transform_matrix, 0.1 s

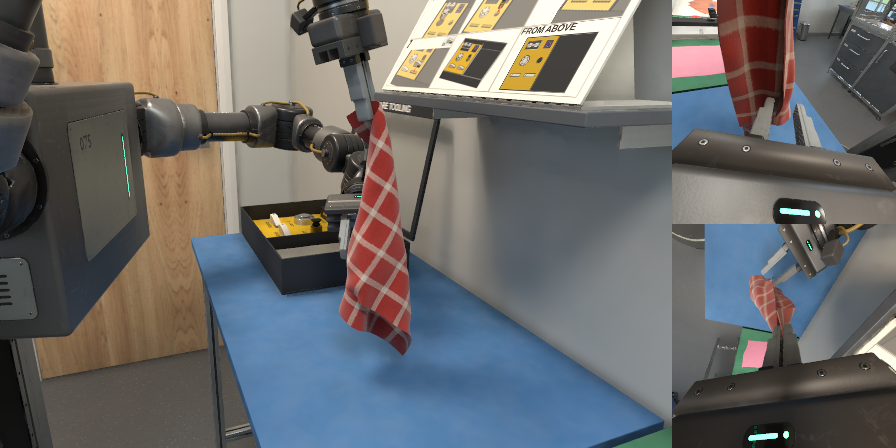R 486 -27 384, 26 0 -97, 62 77 17, 2. L 482 -2 177, -19 -92 -34, -97 23 -8, 28. Base. Camera 373 -690 434, 10 95 -30, 99 -11 1
right matrix: -0.742 0.617 0.260 0.486 0.640 0.769 0.002 -0.027 -0.198 0.168 -0.966 0.384; gripper: 0.002
left matrix: -0.152 -0.971 -0.187 0.482 -0.317 0.227 -0.921 -0.002 0.936 -0.081 -0.342 0.177; gripper: 0.028
base: 0.000 0.000 0.000

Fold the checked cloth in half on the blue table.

right matrix: -0.743 0.616 0.260 0.486 0.638 0.770 0.002 -0.027 -0.199 0.168 -0.966 0.384; gripper: 0.000
left matrix: -0.153 -0.971 -0.186 0.480 -0.316 0.226 -0.921 -0.010 0.936 -0.082 -0.341 0.175
